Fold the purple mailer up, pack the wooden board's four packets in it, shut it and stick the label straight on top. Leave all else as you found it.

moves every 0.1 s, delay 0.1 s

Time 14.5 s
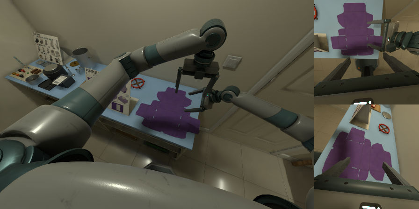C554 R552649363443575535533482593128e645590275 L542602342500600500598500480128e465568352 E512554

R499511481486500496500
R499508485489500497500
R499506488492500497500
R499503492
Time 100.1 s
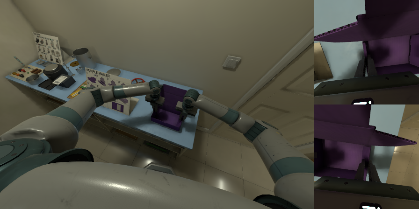C554 R546677346500600502592501461013e615612294 L496680366501600502593500462009e416604339 E512554

hold
hold
hold
hold
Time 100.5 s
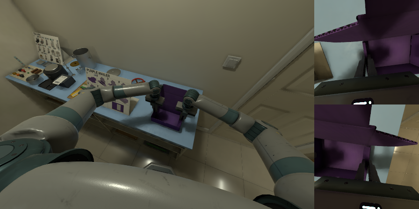C554 R546677346500600502592501462012e615612294 L496679366501600502593500462009e416604339 E512554

hold
hold
hold
R502509500
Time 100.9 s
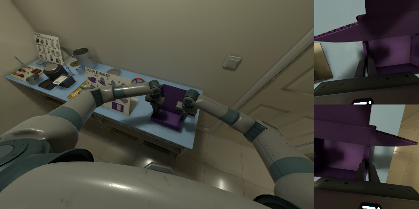C554 R547677346500600502592500462012e615612294 L496679366501600502593500462009e416604339 E512554

hold
hold
hold
hold
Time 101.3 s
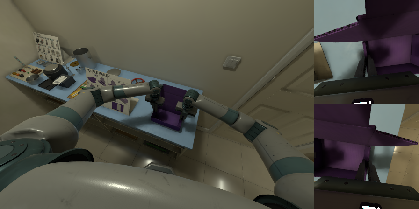C554 R547677345500600502592500462011e615612294 L496679366501600502593500462009e416604339 E512554

hold
hold
hold
hold
